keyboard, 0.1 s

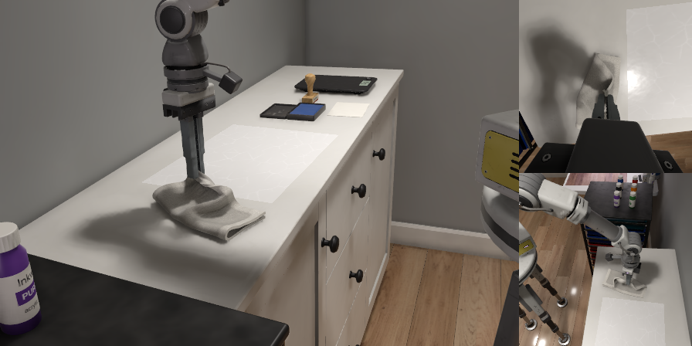R -119 337 845, 0 100 0, 58 0 82, 4. Camera 1207, -2 38 92, 100 4 0

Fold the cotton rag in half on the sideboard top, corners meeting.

> a7 r9 s7 x4
